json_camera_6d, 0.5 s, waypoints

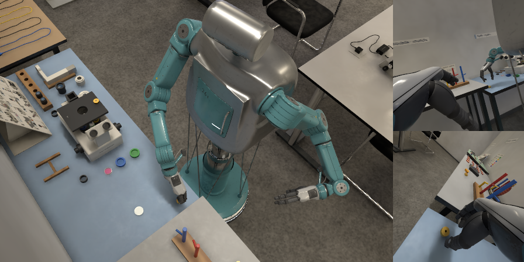R -76 273 1488, -6 54 84, 45 77 -46, 44, tips 15 13 126, 20 82 127, 5 63 119. L 360 269 1428, -76 22 61, 60 -13 79, 96, tips 15 12 123, 21 -106 124, 4 -106 125. Base. Camera 1471, 6 -54 -84
{"right": {"position": [-0.076, 0.273, 1.488], "rotation": [0.892, -0.350, 0.286, 0.448, 0.767, -0.460], "gripper": 0.044, "thumb": [0.015, 0.013, 0.126], "index": [0.020, 0.082, 0.127], "middle": [0.005, 0.063, 0.119]}, "left": {"position": [0.360, 0.269, 1.428], "rotation": [-0.252, -0.967, 0.028, 0.598, -0.133, 0.790], "gripper": 0.096, "thumb": [0.015, 0.012, 0.123], "index": [0.021, -0.106, 0.124], "middle": [0.004, -0.106, 0.125]}, "base": [0.000, 0.000, 0.000]}

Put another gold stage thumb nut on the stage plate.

{"right": {"position": [-0.077, 0.273, 1.488], "rotation": [0.892, -0.350, 0.286, 0.448, 0.767, -0.460], "gripper": 0.072, "thumb": [0.015, -0.012, 0.123], "index": [0.015, 0.106, 0.123], "middle": [0.006, 0.043, 0.074]}, "left": {"position": [0.360, 0.269, 1.428], "rotation": [-0.252, -0.967, 0.028, 0.598, -0.134, 0.790], "gripper": 0.096, "thumb": [0.015, 0.012, 0.123], "index": [0.021, -0.106, 0.124], "middle": [0.004, -0.106, 0.125]}, "base": [0.000, 0.000, 0.000]}
